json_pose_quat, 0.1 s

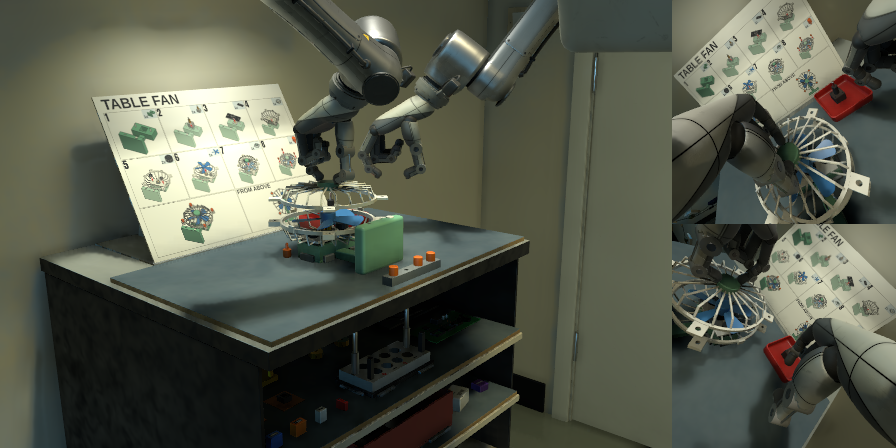R 647 -196 113, 0 1 -100, 79 61 1, 22, tips 15 24 122, 17 78 123, 7 47 80, -11 44 71. L 624 -28 132, 0 0 -100, -99 -13 0, 15, tips 16 -29 122, 18 -71 124, 7 -48 69, -11 -46 61. Camera -245 675 346, 75 -62 -25, -64 -77 -2
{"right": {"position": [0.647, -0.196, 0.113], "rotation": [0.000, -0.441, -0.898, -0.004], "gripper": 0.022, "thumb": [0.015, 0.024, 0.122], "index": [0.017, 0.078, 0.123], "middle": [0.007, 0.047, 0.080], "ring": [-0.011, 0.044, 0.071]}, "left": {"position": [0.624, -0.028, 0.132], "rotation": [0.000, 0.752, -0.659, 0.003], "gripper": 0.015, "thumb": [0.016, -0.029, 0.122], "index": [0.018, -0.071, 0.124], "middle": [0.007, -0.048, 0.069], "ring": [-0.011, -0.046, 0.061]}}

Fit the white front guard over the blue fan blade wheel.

{"right": {"gripper": 0.023, "middle": [0.007, 0.047, 0.079]}, "left": {"position": [0.624, -0.027, 0.126], "gripper": 0.000, "thumb": [0.016, -0.035, 0.120], "index": [0.019, -0.065, 0.121], "middle": [0.007, -0.048, 0.070], "ring": [-0.011, -0.046, 0.062]}}
